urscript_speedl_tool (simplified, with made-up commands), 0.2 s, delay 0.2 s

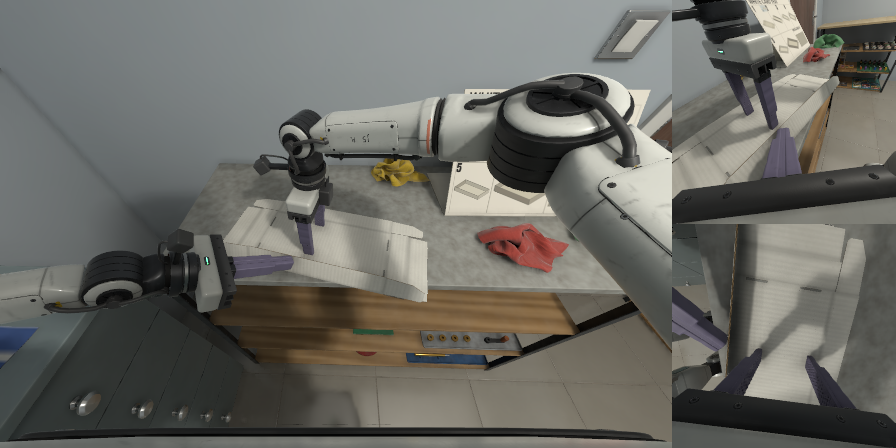R -53 441 354, 0 100 0, 24 0 97, 80. L -106 418 260, 76 51 41, 48 0 -88, 0. Base. Head 0 49. Camera 1350, 0 75 66, 100 0 0

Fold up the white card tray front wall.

right: speedl(in_tool([0.000, 0.000, 0.000, 0.00, 0.00, 0.00]), a=5)
right: rq_move(95)
left: speedl(in_tool([-0.001, -0.013, 0.011, 0.00, 0.00, 0.00]), a=5)
left: rq_move(255)
set_base([0.000, 0.000, 0.00])
set_head([0.00, 0.00])
